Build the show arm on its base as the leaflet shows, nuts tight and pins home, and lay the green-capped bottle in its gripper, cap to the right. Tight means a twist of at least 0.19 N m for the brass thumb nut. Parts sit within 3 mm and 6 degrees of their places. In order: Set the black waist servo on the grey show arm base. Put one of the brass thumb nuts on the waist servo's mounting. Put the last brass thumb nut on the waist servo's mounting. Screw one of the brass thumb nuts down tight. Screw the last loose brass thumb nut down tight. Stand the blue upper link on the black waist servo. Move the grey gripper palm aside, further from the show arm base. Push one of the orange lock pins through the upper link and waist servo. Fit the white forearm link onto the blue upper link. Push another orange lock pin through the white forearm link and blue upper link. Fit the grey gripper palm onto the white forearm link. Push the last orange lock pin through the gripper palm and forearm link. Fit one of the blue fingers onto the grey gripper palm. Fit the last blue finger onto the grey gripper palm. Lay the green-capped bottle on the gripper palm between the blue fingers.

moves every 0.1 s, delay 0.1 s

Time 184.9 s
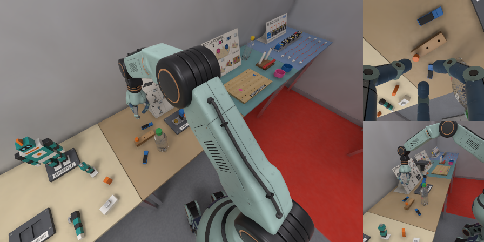C554 R445645362490599489590504456038t500471646i523513646m477513646e504547310

R484542474498494498500
R488540476498495498500
R492534482498497499500
R495527488
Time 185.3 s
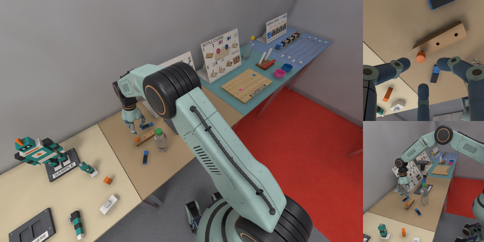C554 R438663351494599484593500464045t500470647i526515647m474515647e496556310

R498514494500499501500
hold
hold
hold
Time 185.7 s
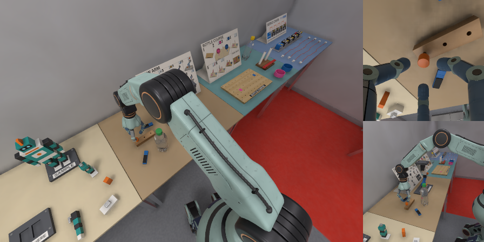C554 R437670347494598483594500466045t500470647i526515647m474515647e494559310

R499506499t500505500i495497500m504498500
R499513497500500499500
R499517496t500505500i495497500m505498500
R499518497t500505500i495497500m504498500
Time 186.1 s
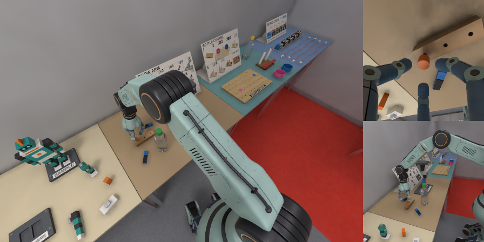C554 R437673347494598483594500466038t500473647i523514647m476514647e493561310

R499515498t500505500i495497500m504497500
R500511498t500505500i495497500m504497500
R500506499t500505500i495497500m504497500
Rt500505500i495497500m505498500
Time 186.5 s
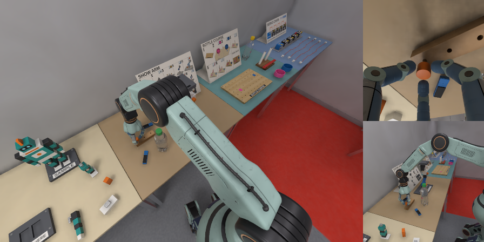C554 R436679346495598483594499466026t500479647i517510647m481511647e491565311

Rt500505500i495497500m505498500
Rt500501499i498499499m501499499
Rt500506497i491495495m508495496
Rt500512494i484491490m515491491
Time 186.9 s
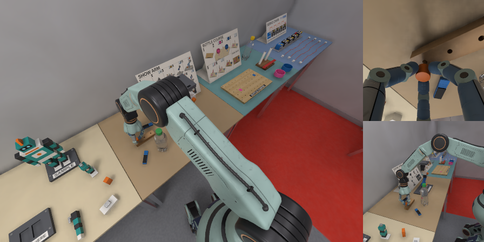C554 R436680346495598484594499466019t500483647i514509648m483510647e491565311

Rt500515492i481489487m519489488
Ri482489488m519490489
Ri482489489
hold
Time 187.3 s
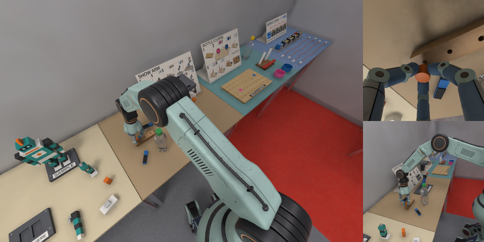C554 R436680346495598484594499466016t500484646i513508646m485508646e491565311

hold
R501486499500501500500
R504471499498502500500
R513462496494504501500
